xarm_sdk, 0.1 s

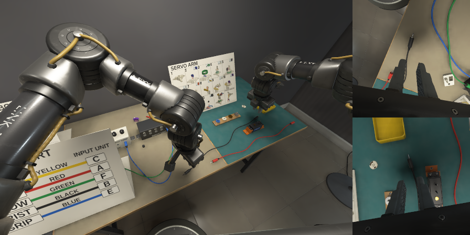R 633 -474 105, 18 -36 -92, -89 -45 0, 21. L 373 -71 117, 9 -12 -99, 82 57 1, 21. Base. Camera 130 -7 628, 67 -5 -74, -7 -100 0
right.set_servo_cartesian([632.7, -474.0, 104.5, -179.8, -23.6, -63.2])
right.set_gripper_position(159)
left.set_servo_cartesian([373.2, -70.9, 116.9, 179.6, 8.4, 124.6])
left.set_gripper_position(159)
base.move(0.0, 0.0, 0.0)

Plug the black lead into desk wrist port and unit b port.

right.set_servo_cartesian([633.1, -475.5, 90.3, -179.9, -23.9, -63.5])
left.set_servo_cartesian([372.0, -72.6, 102.0, 179.9, 8.0, 124.9])
base.move(0.1, 0.0, 0.0)
